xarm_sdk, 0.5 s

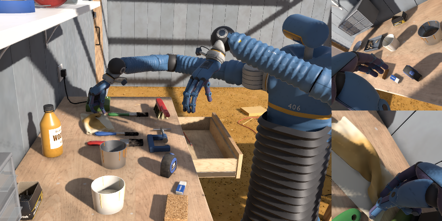R 683 -749 181, 0 0 -100, 94 -34 0, 12, tips 16 21 144, 15 63 142, 6 35 75, -9 32 71. L 741 -139 386, 0 0 -100, -100 0 0, 116, tips 15 27 139, 23 -111 142, 6 -111 142, -10 -112 137. Camera 1622 431 742, -73 -59 -35, -64 77 3
right.set_servo_cartesian([683.4, -749.4, 180.7, 179.9, 0.0, 70.3])
right.set_gripper_position(91)
right.move_thumb(16.1, 21.4, 144.5)
right.move_index(14.6, 63.0, 142.3)
right.move_middle(6.0, 34.5, 74.9)
right.move_ring(-8.8, 31.8, 70.6)
left.set_servo_cartesian([740.8, -138.8, 386.2, 179.9, 0.1, -90.0])
left.set_gripper_position(850)
left.move_thumb(15.2, 26.8, 138.8)
left.move_index(23.0, -110.9, 142.2)
left.move_middle(6.0, -110.9, 142.1)
left.move_ring(-10.5, -111.6, 137.4)

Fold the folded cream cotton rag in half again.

right.set_servo_cartesian([685.5, -727.0, 247.3, 180.0, 0.0, 67.3])
right.set_gripper_position(165)
right.move_thumb(14.7, 13.2, 144.6)
right.move_index(14.7, 67.7, 142.2)
right.move_middle(7.1, 34.7, 77.7)
right.move_ring(-8.8, 31.8, 70.7)
left.set_servo_cartesian([741.0, -138.6, 386.1, 179.9, 0.1, -90.0])
